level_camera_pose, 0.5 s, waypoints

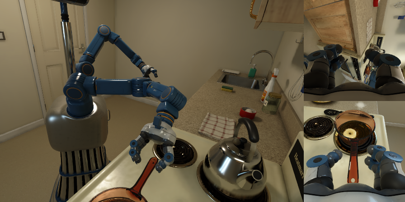R 17 344 367, -34 58 -74, -91 0 42, 50, tips 0 -37 116, 15 35 118, -15 35 117. L 37 346 1215, 66 50 -56, 38 -86 -33, 45, tips 0 34 116, 15 -34 117, -15 -34 117. Camera 471, 3 40 92, 100 -8 0
R504586342466558426409500542050t500500500i500500500m500500500 L509587554566550444538414467045t500500500i500500500m500500500

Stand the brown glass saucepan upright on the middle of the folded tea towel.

R502598337466558426409500541050 Lm500499500
